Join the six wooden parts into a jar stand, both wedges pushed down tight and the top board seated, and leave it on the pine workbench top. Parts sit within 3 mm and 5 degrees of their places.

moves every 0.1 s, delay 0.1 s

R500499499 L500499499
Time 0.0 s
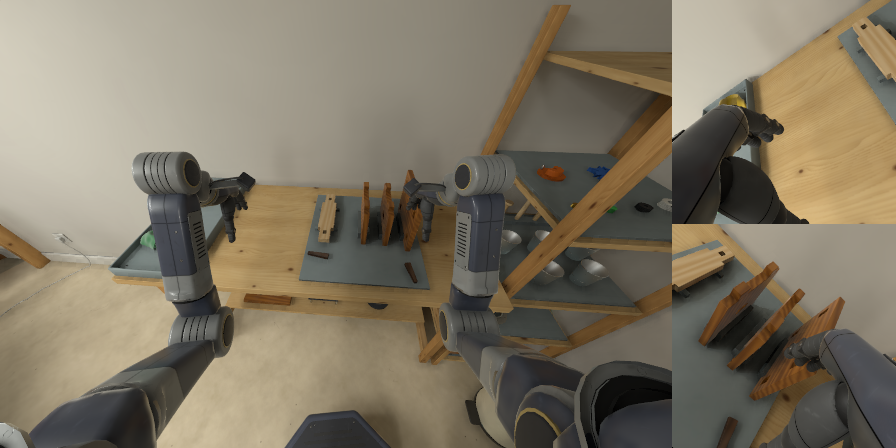C544 R555604359500600500493500600096t515488623i521606624m504606625r487607622l472604602e566618294 L438600356499600500507500400096t515512623i521394624m504394625r487393622l472396602e436615292

R500494499
R500485499
R500482499
R500484499
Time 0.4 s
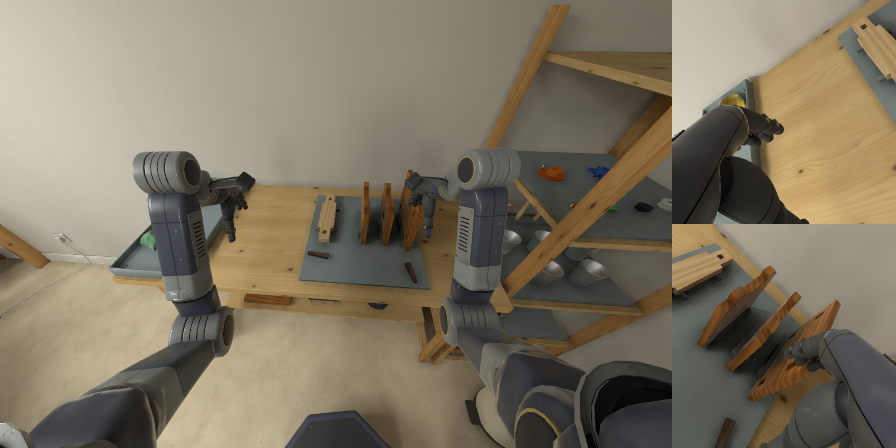C544 R555599359500600500493500600096t515488623i521606624m504606625r487607622l472604602e566615298 L438600356499600500507500400096t515512623i521394624m504394625r487393622l472396602e436615292

R500490498
R500495498
hold
hold
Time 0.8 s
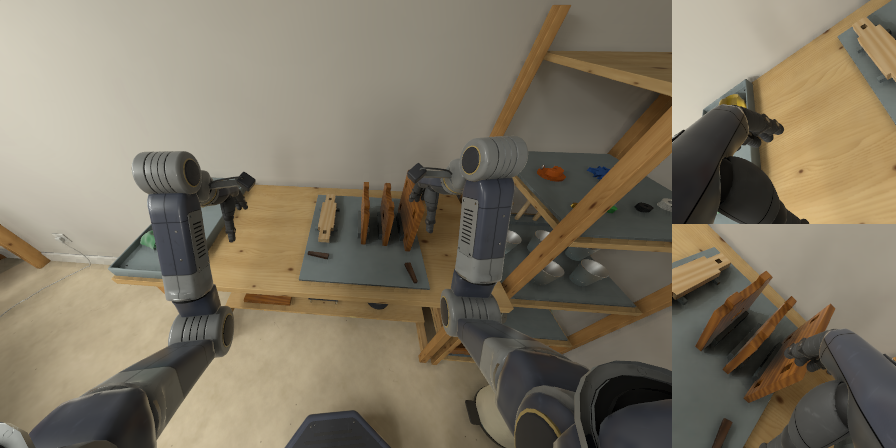C544 R555597358500600500493500600096t515488623i521606624m504606625r487607622l472604602e567613299 L438600356499600500507500400096t515512623i521394624m504394625r487393622l472396602e436615292

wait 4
R500499498
hold
hold
hold
B503501499
B510504495
R499500500 B521508491
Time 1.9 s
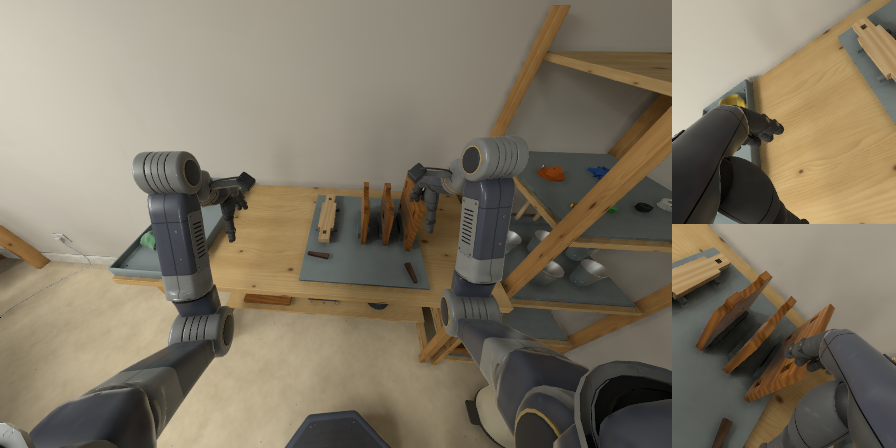C544 R555596359500600500493500600096t515488623i521606624m504606625r487607622l472604602e566613301 L438600356499600500507500400096t515512623i521394624m504394625r487393622l472396602e436615294

L498502502 B530512487
B538515484
B544518481
B548519479
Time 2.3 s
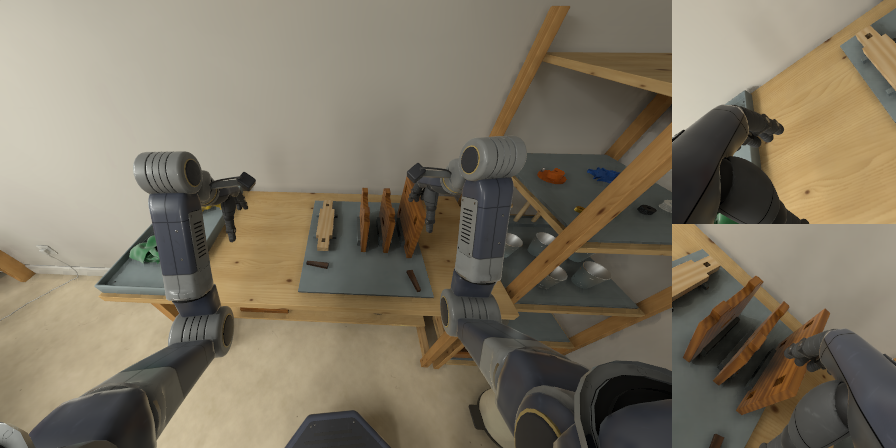C544 R555597359500600500493500600096t515488623i521606624m504606625r487607622l472604602e566613300 L438600357499600500507500400096t515512623i521394624m504394625r487393622l472396602e436615293

B549519479
B548518479
B544517480
B539515483
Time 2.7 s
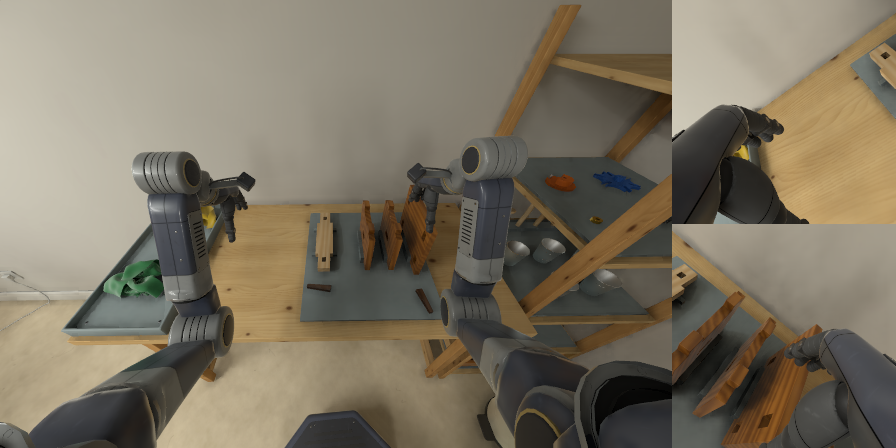C544 R555597358500600500493500600096t515488623i521606624m504606625r487607622l472604602e567613300 L438600356500600500507500400096t515512623i521394624m504394625r487393622l472396602e436615294

B532512486
B523509490
B513506494
hold
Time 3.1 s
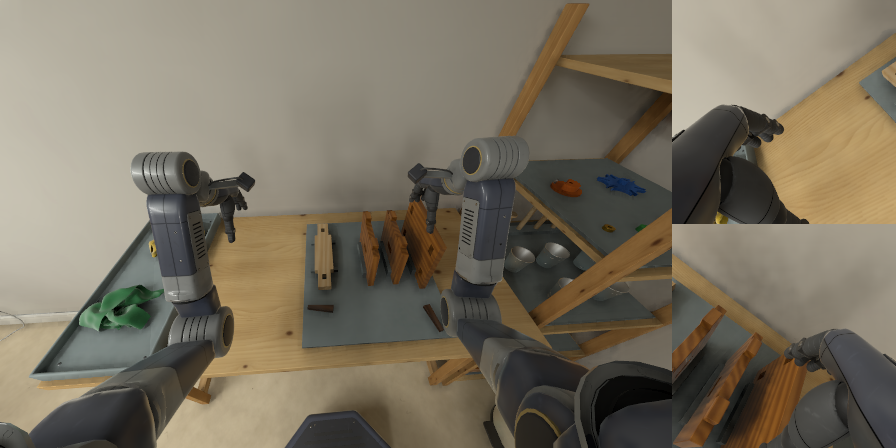C544 R555597357500600500493500600096t515488623i521606624m504606625r487607622l472604602e567613298 L438601355500600499507499400096t515512623i521394624m504394625r487393622l472396602e437615291

hold
hold
hold
hold
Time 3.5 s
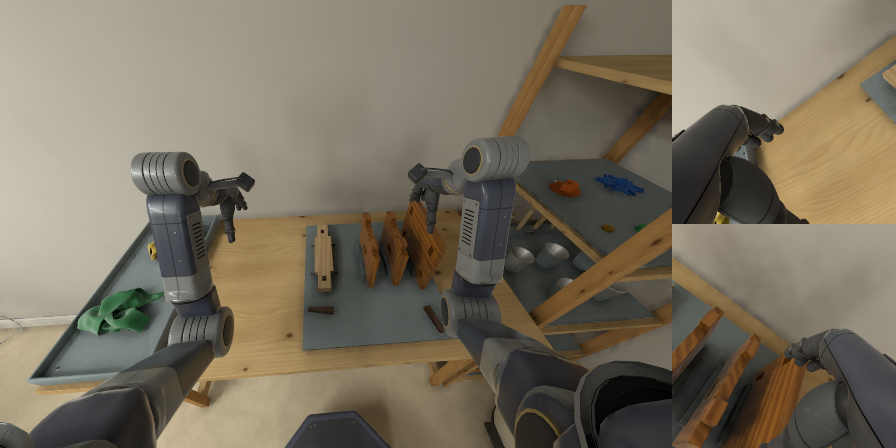C544 R555596358500600500493500600096t515488623i521606624m504606625r487607622l472604602e566613300 L438600356499600500507500400096t515512623i521394624m504394625r487393622l472396602e436615292

hold
hold
hold
hold
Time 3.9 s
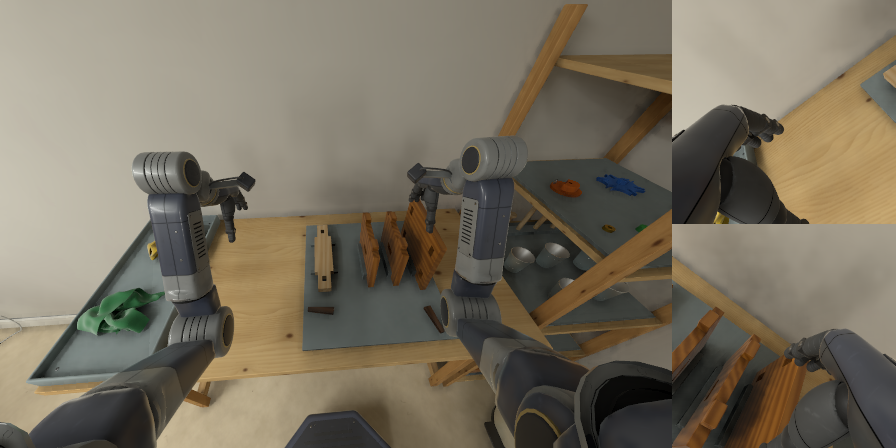C544 R555597358500600500493500600096t515488623i521606624m504606625r487607622l472604602e567613299 L438600356499600500507500400096t515512623i521394624m504394625r487393622l472396602e437615291

hold
R501499499500495500500t500504501i500495501m500495500r500495500l500497502 L510501500500505500500t500494501i500506501m500507500r500507500l500505503
R502498498499489501500 L521503501501511501500t500489501i500512501m500512500r500512500l500509505
R504497496498486502500t500504501i500494501m500495500r500495500l500497502e514495500 L529504502502515502500t500488501i500513501m500512500r500512500l501509504
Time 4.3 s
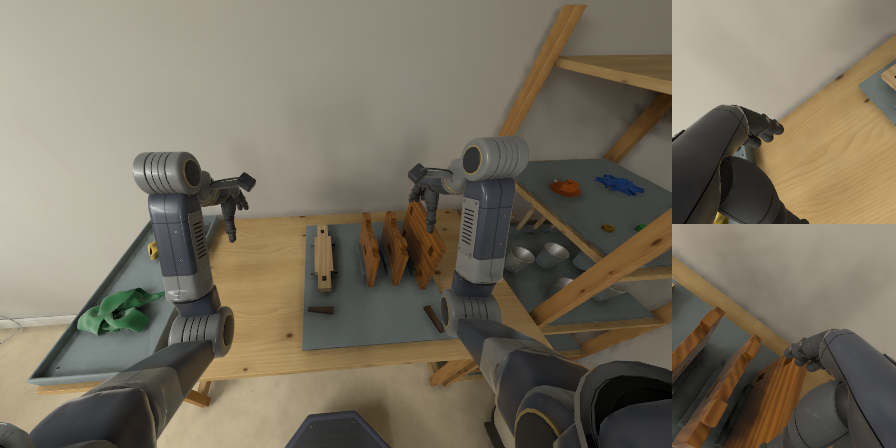C544 R555596358500600500488500599096t515490624i521602625m504604625r488604622l472603603e568613299 L441601356499600500501500400095t515508624i521399625m504398625r487397622l472398604e438616292

R505497495498484502500t500505500i500496500m500495500r500495500l500496502e519493499 L532504503502516502500t500487500i500511500m500512500r500512500l501510504
R505497495498483502500t500512502i500494501m500497500e519493499 L534503503501517501500t500488500i500511500m500512500r500512500l500508503
R504497496498483502500t500503500i500499500m500497500r500498500l500498501e518493500 L534504503501517501500t500488500i500511500m500512500r500512500l500510502
R503497497499483502500t500511501i500494501m500496500e517492500 L533505503502517501500t500489500i500511500m500512500r500511500
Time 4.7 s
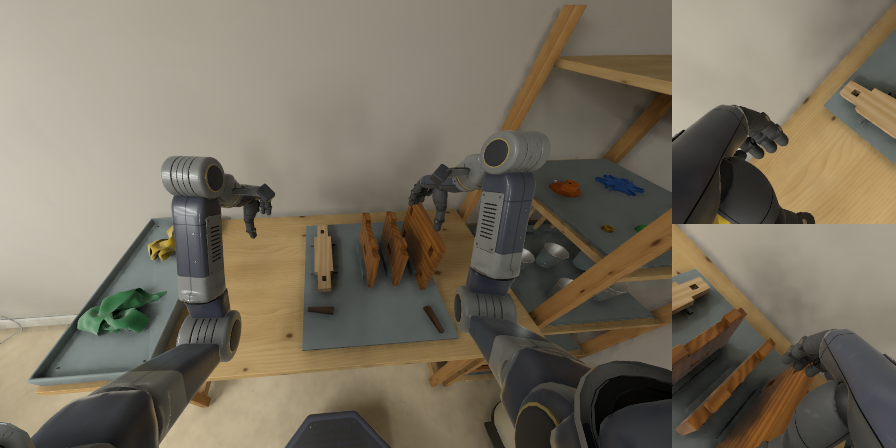C544 R557596357498600496466503594086t515497625i521597626m504598625r488598622l472599605e574610299 L453603357497600502479501402067t515494624i521413626m504412625r488412622l472409609e440616291

R503497497498483502500t500496499i500502499m500499500e516491499 L533505502502517501500t500489500i500504500m500502500r500505500l500506500
R503497496498483502500t500496499e516490499 L534505501502517501500t500499500i500502500m500502500r500502500l500501500
R504498495498484502500e516490499 L534505502501517501500t500498500i500504500m500502500r500502500l500504500
R504497496498484502500i500501500e516489499 L533505503501517501500t501483497i500513498m500508499
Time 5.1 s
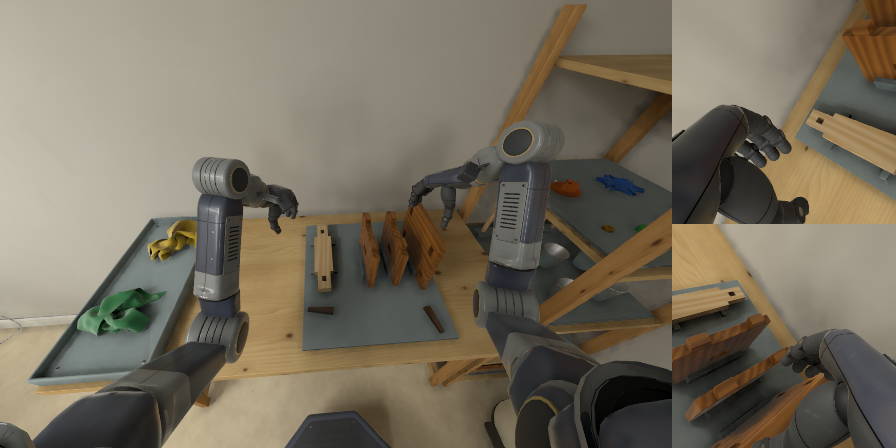C544 R559594355496600492440504580084t515498625i521597625m504597625r488598622l472598606e583605298 L471605359496600506451503413047t515483625i521422626m504420625r488421622l472418610e445616292

R503497497499483502500e516487500 L532505504502517501500t500499500i500501500m500502500l500501500
R503497496499483501500e515486500 L531505503502517501500l500501500
R503497496498483501500e515485500 L532504502502517501500
R503497496498483502500e515483500 L532504502502517501500
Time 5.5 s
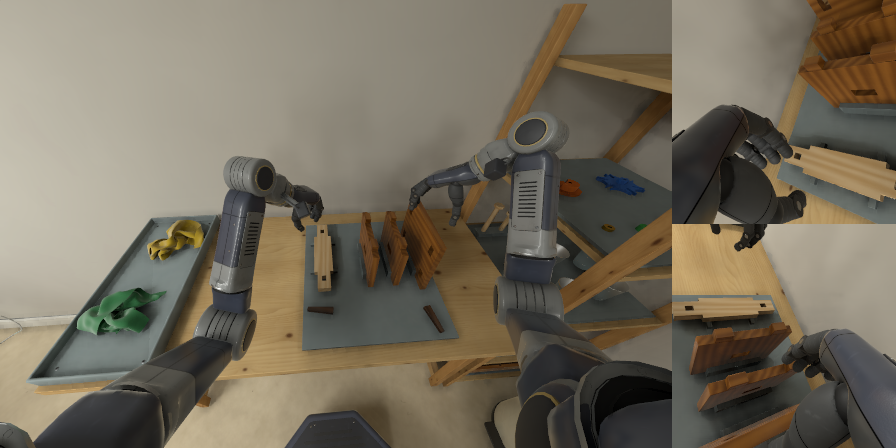C544 R560593354497599489423504564086t515496624i521597625m504597625r488598622l472598606e588601298 L484607361495600509432503427039t515479624i521426625m504424625r488423622l472420610e447615293

R503497496498484502500e514482500 L533504503502517501500
R503497497498484502500e513481500 L533503503502517501500
R503497497498483502500e513479500 L532503502501517501500
R503497496498483502500e513477501 L533503502501517501500
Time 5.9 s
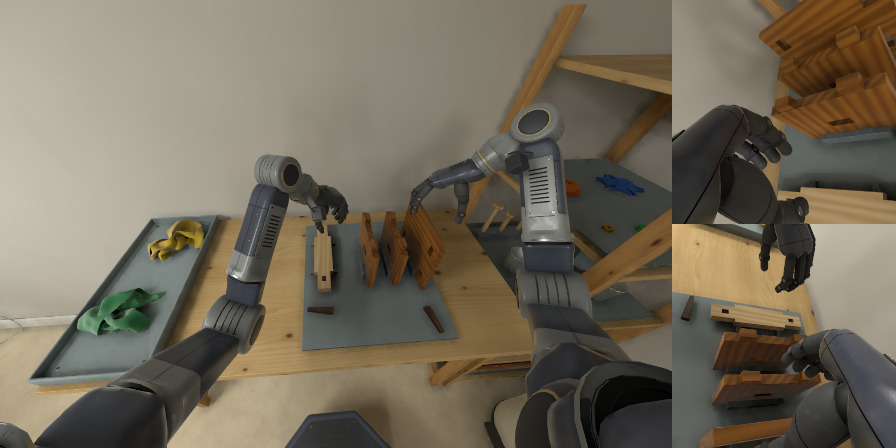C544 R562593353497599485409504542086t515496624i521597625m504597625r488598622l472598606e595593298 L499610362496599512415503447044t515482624i521424626m504423625r488423622l472421609e452612295

R503497496498483501500e512476501 L533503503502517501500
R502496496499483501500e510474501 L532504503502517501500
R502496496499484502500e509472501 L530504503502516501500
R502497496498486502500e507474501 L526504502502514501500
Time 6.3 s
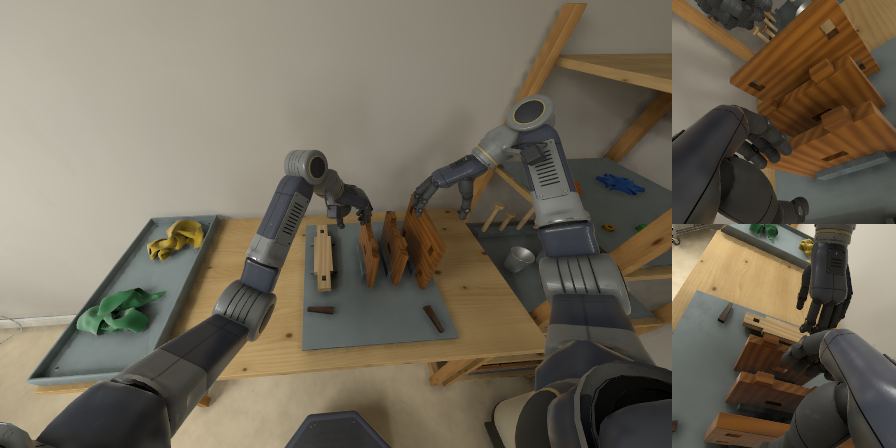C544 R564591351500598482401502512086t515496624i521597625m504597625r488598622l472598606e602579297 L516612364497599515403501475044t515482624i521424626m504423625r488423622l472421609e459604300

R501498496498488501500e505476501 L522503502501512501500
R500498497499491501500e503480501 L518502501501510500500
R500498497500494501500e501486502 L512501500501507500500
R500498497500496500500e499492502 L505500499
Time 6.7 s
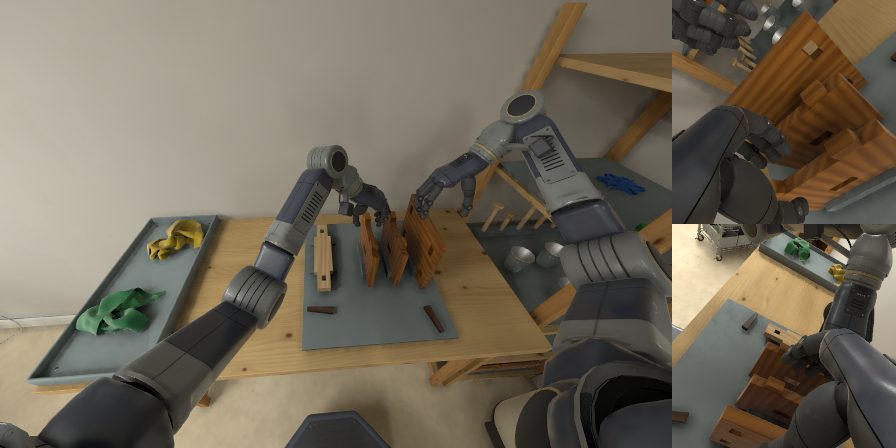C544 R565590350501598479400500496086t515496624i521597625m504597625r488598622l472598606e604570297 L525613365498599517400500492044t515482624i521424626m504423625r488423622l472421609e463598302

L500499499
hold
hold
hold
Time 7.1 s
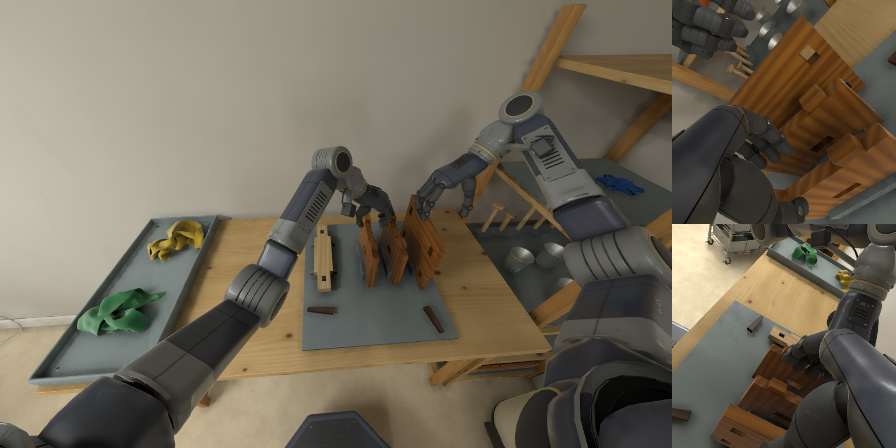C544 R565591350502598479400500493086t515496624i521597625m504597625r488598622l472598606e604570297 L526614366499598517400500493044t515482624i521424626m504423625r488423622l472421609e464598302

hold
R498499498
L498498498500501500500
hold
hold
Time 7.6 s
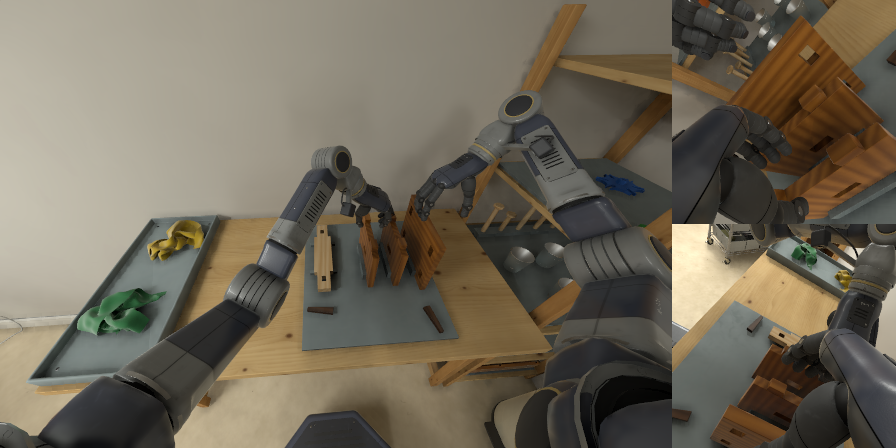C544 R565591350502598479400500493086t515496624i521597625m504597625r488598622l472598606e604570297 L526613366499598517400500494044t515482624i521424626m504423625r488423622l472421610e463598302

hold
L499510499
L498521499
L498525498
L498524498
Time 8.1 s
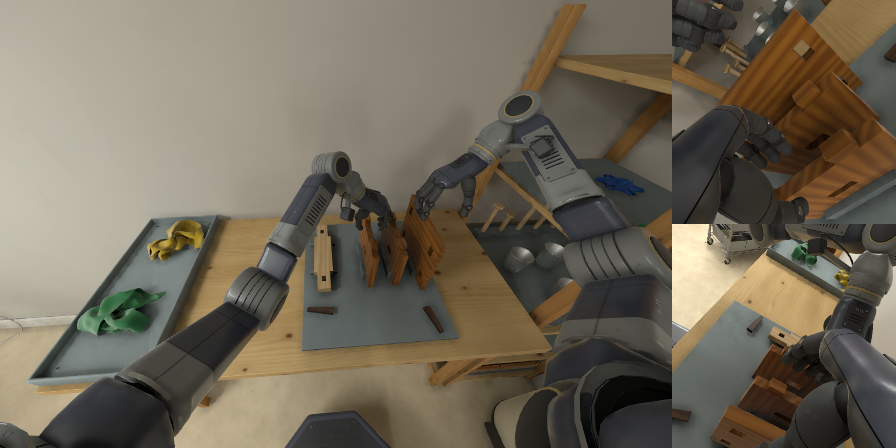C544 R565591350502598479400500493086t515496624i521597625m504597625r488598622l472598606e604570297 L526618366499598517400500494044t515482624i521424626m504423625r488423622l472421609e463600301

L499524498
L499523499
L499518499
L499513499
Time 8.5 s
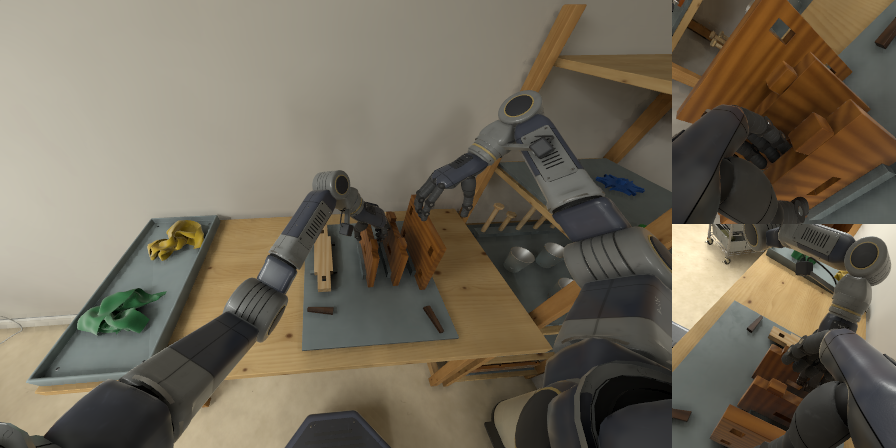C544 R565591350502598479400500493086t515496624i521597625m504597625r488598622l472598606e604570297 L526629366499598517400500494044t515482624i521424626m504423625r488423622l472421609e462605298

L499507499501499499500
hold
L498498499500500500500
hold
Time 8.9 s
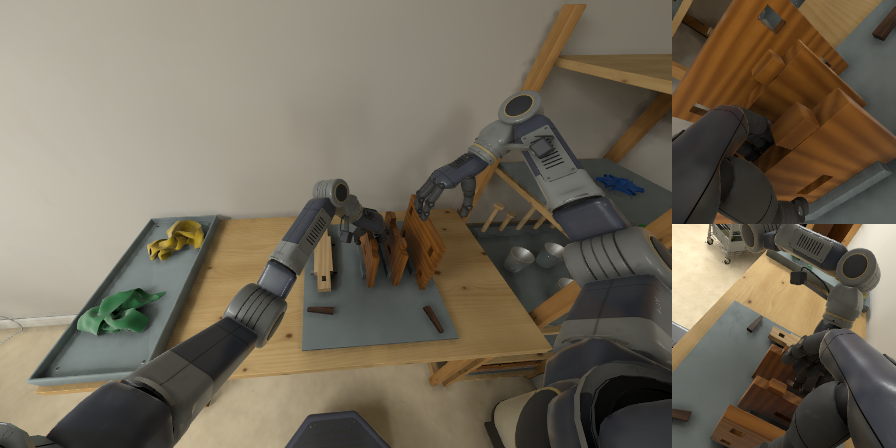C544 R565591350502598479400500493086t515496624i521597625m504597625r488598622l472598606e604570297 L526633366499598518400500493044t515482624i521424626m504423625r488423622l472421609e462607297

L499499499
Lt500495500i500505500m500504500r500504500l500503500
Li500506500m500505500r500505500l500504500
L499499498t500495500i500506500m500505500r500505500
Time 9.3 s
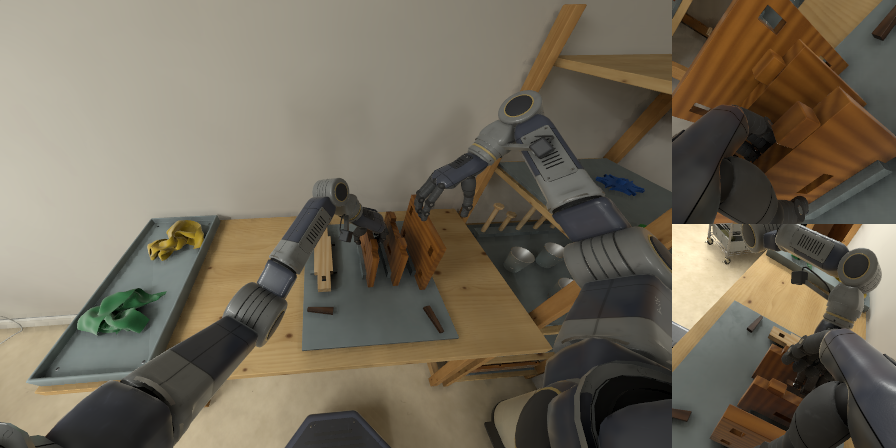C544 R565591350502598479400500493086t515496624i521597625m504597625r488598622l472598606e604570297 L526633366499598518400500494039t515480625i521426626m504425625r488425622l472423610e462607297

Lt500496500i500506500m500505500r500505500l500504500
Lt500496500i500506500m500505500r500505500l500504500
Lt500496500i500506500m500505500r500505500l500504500
Lt500495500i500506500m500505500r500505500l500505500
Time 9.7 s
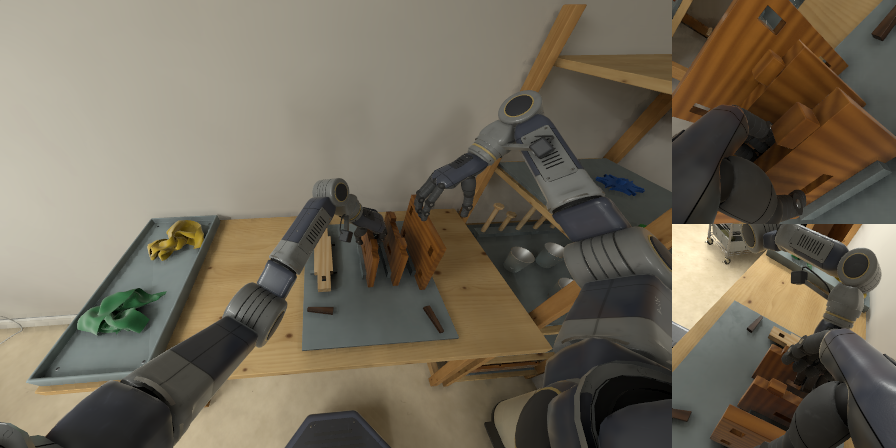C544 R565591350502598479400500493086t515496624i521597625m504597625r488598622l472598606e604570297 L526633366499598518400500494026t515475625i521435626m504433625r488432622l472428610e462607297

Lt500495500i500506500m500505500r500505500l500505500
Lt500495500i500507500m500505500r500505500l500505500
Lt500495500m500505500r500505500l500506500
Lt500498500i500501499m500505500r500505500l500506500
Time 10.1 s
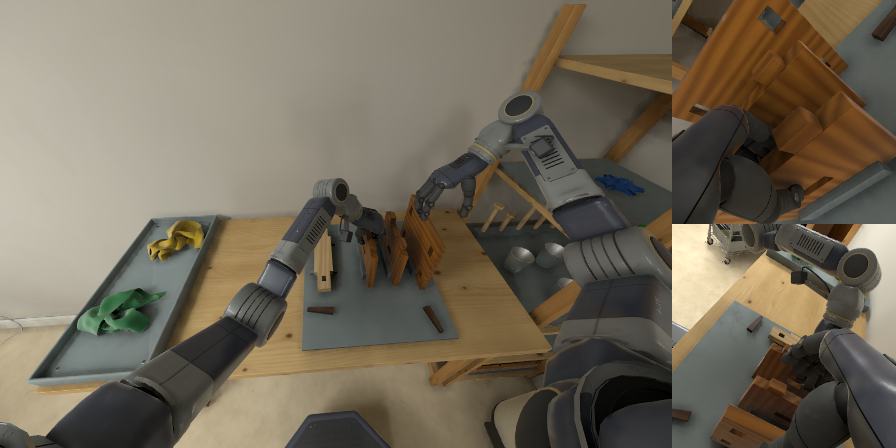C544 R565591350502598479400500493086t515496624i521597625m504597625r488598622l472598606e604570297 L526633366499598518400500494016t515470625i521440627m504439626r488439622l472435610e462607297

Lt500500499m500503500r500505500l500506500
Lt501486496i499511497m500503498r500506499l501508500
Lt502473490i499517495m500505497r500503499
Lt504464484i499520492m500508496r501505498
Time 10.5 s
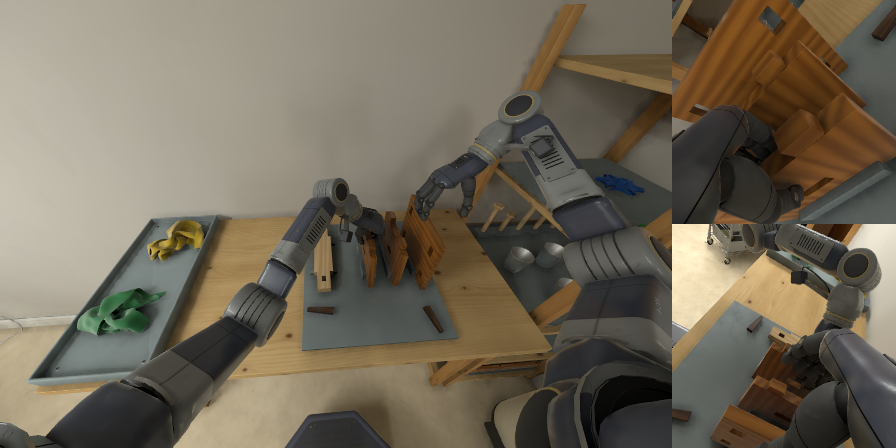C544 R565591350502598479400500493086t515496624i521597625m504597625r488598622l472598606e604570297 L526633366499598518400500494014t515470625i521442626m504441625r487442622l472442610e462607297

Ll501503499
Li499520492l501504499
hold
L499499498i497519492l500503499
L499493498l500503499
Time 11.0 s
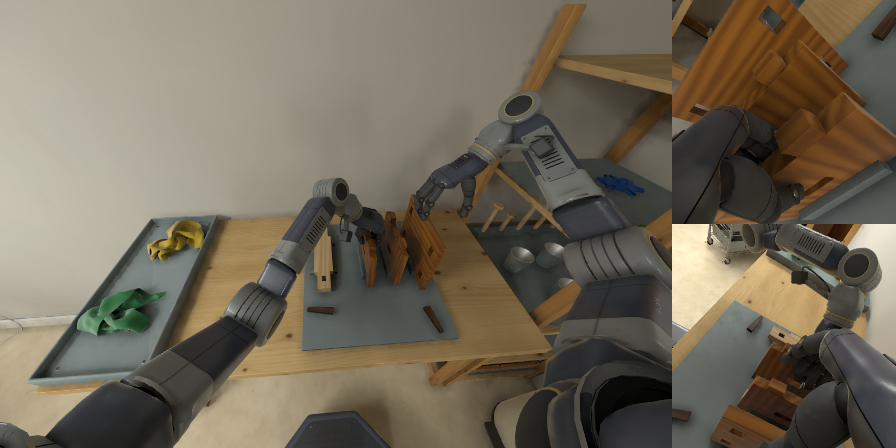C544 R565591350502598479400500493086t515496624i521597625m504597625r488598622l472598606e604570297 L526633366499598518400500494012t516469624i525442626m504442625r488442622l473444610e462607297

L499486498
L499476499
L499472499
L499472499
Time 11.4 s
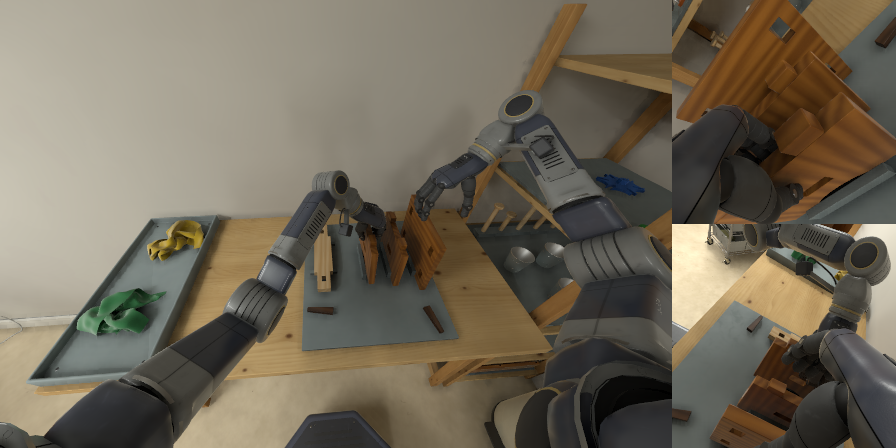C544 R565591350502598479400500493086t515496624i521597625m504597625r488598622l472598606e604570297 L525627365499598517400500494012t515469624i521442626m503441625r488442622l472443610e462605298

L499476499
L499487498t502467485i499523490
L499495498
hold
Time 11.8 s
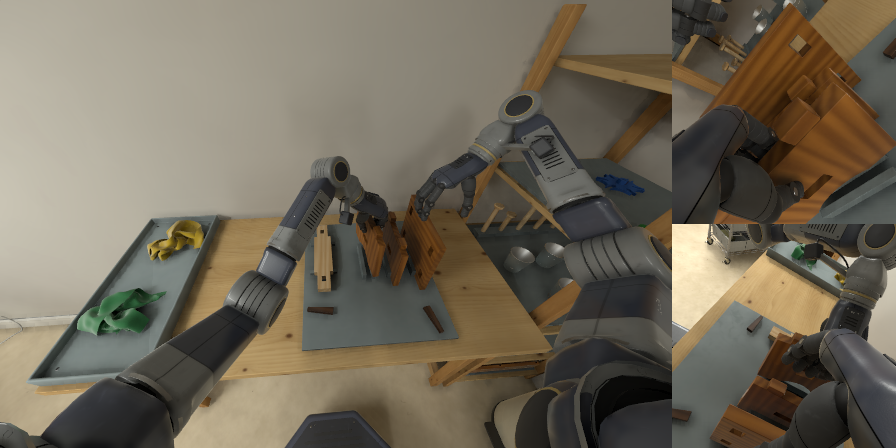C544 R565591350502598479400500493086t515496624i521597625m504597625r488598622l472598606e604570297 L525619366499598518400500494011t516467624i518440626m503442625r488444621l472446609e463601300

hold
R485504502e497495503 L483496494
R472509505e495490506 L467493490500502500500
R465511506e491493509 L456491487
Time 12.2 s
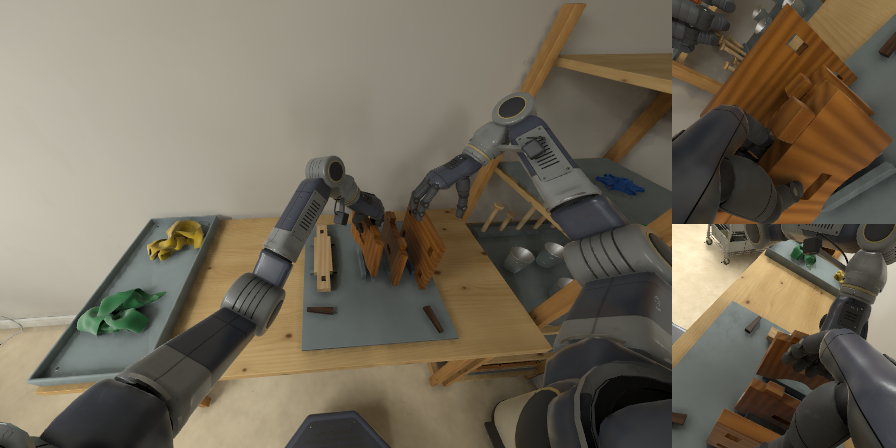C544 R561592351501598479400500493086t515496624i521597625m504597625r488598622l472598606e603569298 L520618364499598518400500494011t516467624i518440626m503442625r488444621l473446609e460602300

R462513506e487502511 L452489485500502500500
R462516507e484506513 L451490484499503500500t501468486i502524490r500501499
R463518508e481508515 L451491484499503500500
R462519509e479508515 L450492486499503501500
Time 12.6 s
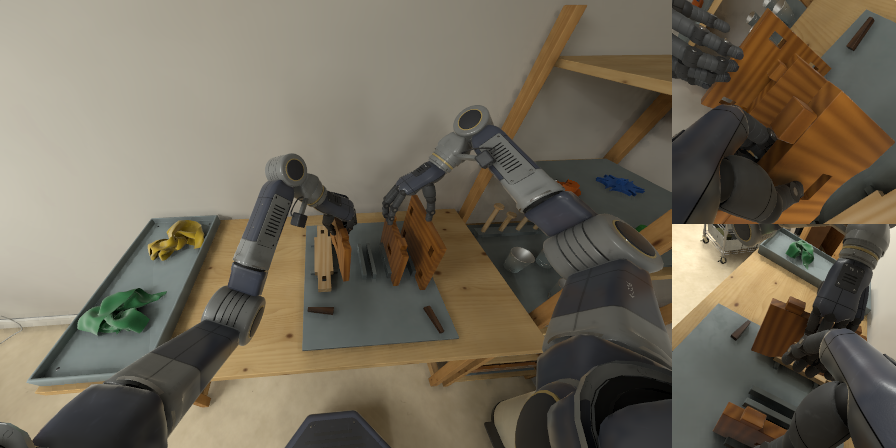C544 R545599355502598479400500493086t515496624i521597625m504597625r488598622l472598606e599569302 L500615359500598517400500498012t516468624i521440627m504442625r488444621l472446609e451609298

R461521508e478510514 L449494486499503501500
R462522508e477510513 L449496485499503500500t500467485i497522490m501506497r500502499l500502499
R463521508e476509513 L449498484499503500500e467503492
R465522507 L449500483499503501500e456500490
